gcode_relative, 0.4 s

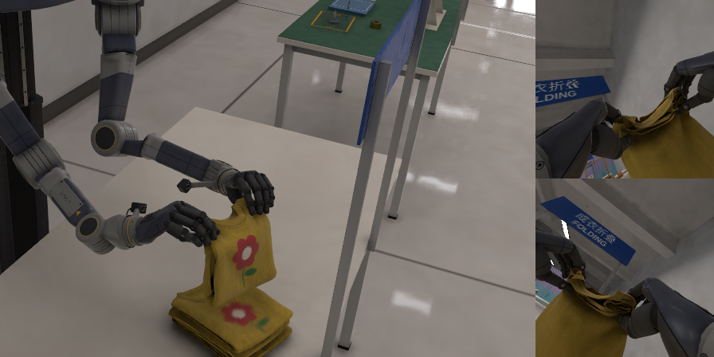R 684 -55 254, 87 41 -28, 26 12 96, 4, tips 16 40 123, 22 59 126, 4 59 126, -12 52 122, -28 54 109. L 684 71 253, 86 -42 -30, -27 13 -95, 4, tips 17 -42 123, 21 -61 126, 5 -60 125, -13 -55 122, -28 -56 109. Base. Camera 1438 -899 1051, -52 69 -50, 76 64 11

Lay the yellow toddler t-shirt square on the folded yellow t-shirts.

T1 G91 G1 X29.1 Y1.3 Z-11.9 A-0.7 B0.8 C-0.4 S0.0
T2 G91 G1 X28.4 Y1.0 Z-11.8 A0.5 B0.8 C0.1 S0.0
